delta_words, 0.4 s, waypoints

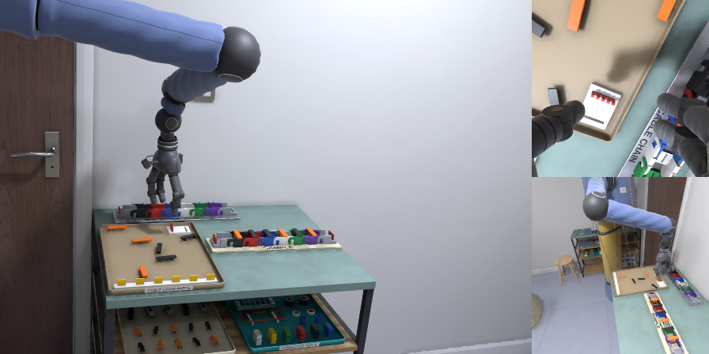R -249 622 1697, 1 100 7, -63 -5 77, 74, tips 0 -49 177, 15 47 178, -15 47 178. Base. Camera 717, 3 29 96, 100 -10 0

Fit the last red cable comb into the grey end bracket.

R right 24 down 20 near 9 tipaway 1 cw 31 tipright 2 close 1t500500500i500500499m500500500 B500500500
